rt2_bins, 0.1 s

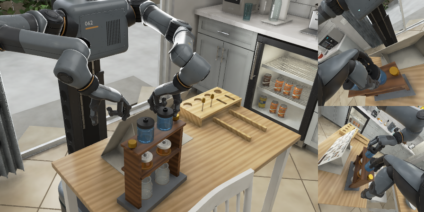R 533 -249 391, 0 0 -100, 27 96 0, 75, tips 17 1 124, 28 92 125, 6 92 125, -13 40 67. L 562 -33 350, 0 0 -100, 93 37 0, 52, tips 17 -12 123, 27 -80 125, 6 -81 124, -14 -42 56. Base. Camera 1259 -703 937, -64 58 -51, 66 75 3

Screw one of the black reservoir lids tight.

0 128 128 128 128 128 128 56 128 128 128 128 128 128 128 128 128 128 128 128 128 128 129 128 128 128 157 128 130 128 128 127 128 128 126 128 128 128 128 128 128 128
